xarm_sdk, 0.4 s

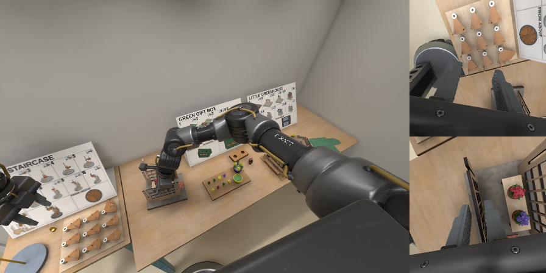R 504 49 134, 3 38 -92, 100 -8 0, 20. L 461 382 295, 0 0 -100, 92 -38 0, 44. Base. Head -20 46. Camera 126 -28 799, 66 -24 -72, -35 -94 0
right.set_servo_cartesian([503.9, 48.9, 134.0, 179.8, -22.4, 85.7])
right.set_gripper_position(157)
left.set_servo_cartesian([460.6, 382.0, 294.5, 180.0, 0.1, 67.7])
left.set_gripper_position(343)
base.move(0.0, 0.0, 0.0)
head.move(-20.3, 45.6)

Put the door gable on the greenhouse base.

right.set_servo_cartesian([503.4, 44.1, 159.8, 179.8, -22.4, 85.6])
right.set_gripper_position(161)
left.set_servo_cartesian([460.7, 382.0, 294.4, 180.0, 0.1, 67.7])
